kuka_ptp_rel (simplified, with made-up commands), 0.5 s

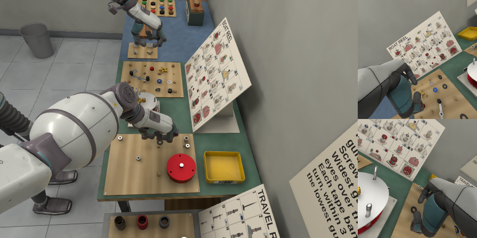R joints 77 44 -101 105 26 -63 89, 660 -144 27, 0 0 -100, 100 -9 0, 15, tips 24 33 133, 26 83 135, 9 54 93. L joints 59 57 -64 119 36 -72 61, 626 224 169, 0 0 -100, -100 1 0, 12, tips 24 -36 133, 26 -81 136, 8 -55 93. Torso joints 559. Base. Camera 643 -603 728, 11 62 -78, 99 -7 8

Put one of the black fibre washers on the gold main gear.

R: PTP_REL {A1 -2.11, A2 -1.16, A3 0.28, A4 -3.04, A5 -1.52, A6 1.52, A7 0.46}
R: GRIP(14.6)
L: PTP_REL {A1 -0.01, A2 0.03, A3 0.01, A4 0.06, A5 -0.01, A6 -0.01, A7 0.03}
L: GRIP(12.0)
